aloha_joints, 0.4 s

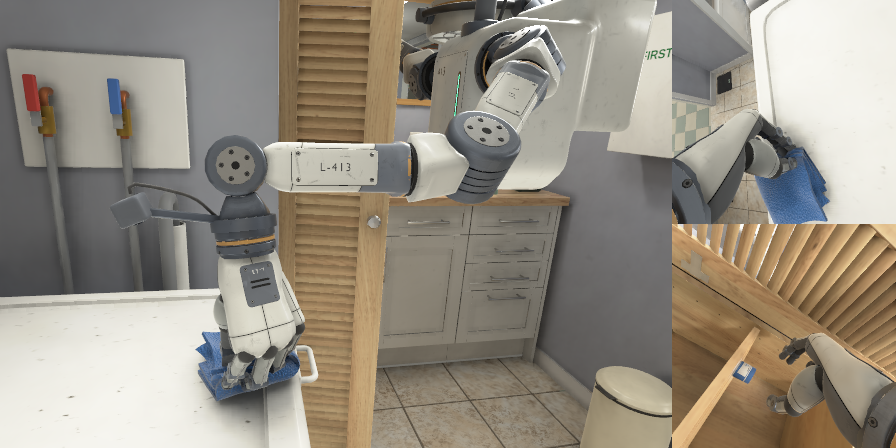R joints -19 121 -48 114 72 69 -75, 399 -345 1170, 99 -3 -12, 3 100 -1, 59, tips 15 10 124, 24 84 126, 6 83 125, -10 40 66, -22 39 59. L joints 48 42 -38 57 42 -95 115, 494 386 977, 16 -37 -91, 38 -83 40, 8, tips 16 -29 126, 25 -52 126, 7 -53 128, -9 -40 66, -21 -39 59. Torso joints 738. Camera 471 789 1256, -19 -95 -26, -98 19 4
[0.845, 0.728, -0.668, 0.996, 0.739, -1.666, 2.010, 0.08, 0.016, -0.029, 0.126, 0.025, -0.052, 0.126, 0.007, -0.053, 0.128, -0.009, -0.040, 0.066, -0.021, -0.039, 0.059, -0.330, 2.108, -0.836, 1.987, 1.257, 1.204, -1.301, 0.61, 0.015, 0.010, 0.124, 0.024, 0.084, 0.126, 0.006, 0.083, 0.125, -0.010, 0.040, 0.066, -0.022, 0.039, 0.059, 0.738]

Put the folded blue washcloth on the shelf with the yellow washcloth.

[0.868, 0.739, -0.659, 1.033, 0.743, -1.718, 2.016, 0.00, 0.017, -0.054, 0.119, 0.022, -0.042, 0.122, 0.006, -0.043, 0.122, -0.009, -0.040, 0.062, -0.020, -0.039, 0.056, -0.330, 2.107, -0.836, 1.987, 1.257, 1.204, -1.301, 0.62, 0.015, 0.009, 0.125, 0.024, 0.083, 0.126, 0.006, 0.084, 0.125, -0.010, 0.040, 0.066, -0.021, 0.039, 0.059, 0.738]
